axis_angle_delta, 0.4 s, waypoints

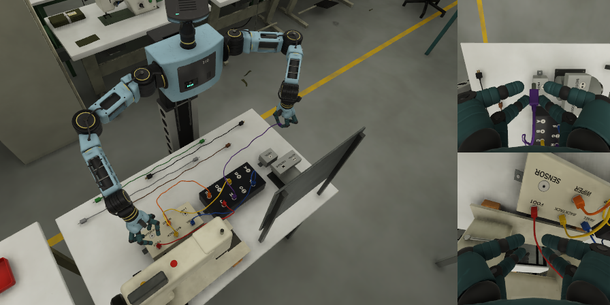R 529 -517 174, 47 15 -87, -33 94 -1, 20, tips 19 -19 109, 19 18 108, -19 21 131, -19 -21 131. L 445 272 241, 0 12 -99, 100 -1 0, 24, tips 19 20 109, 19 -20 109, -19 -13 129, -19 14 130. Base. Camera 954 -541 1306, -41 38 -83, 61 79 6

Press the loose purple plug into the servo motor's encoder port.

right position: 0.0 0.0 0.0; rotation: -0.96 0.27 0.06 0.4; gripper: 2.1; thumb: 0.0 0.0 0.0; index: 0.0 0.0 0.1; middle: 0.0 -0.1 -0.1; ring: 0.0 0.0 0.0
left position: 4.6 -2.3 3.0; rotation: -1.00 -0.01 0.01 16.3; gripper: 2.4; thumb: 0.0 -0.1 0.0; index: 0.0 0.0 0.0; middle: 0.0 1.5 -0.7; ring: 0.0 -1.6 -0.7
base: 0.0 0.0 0.0
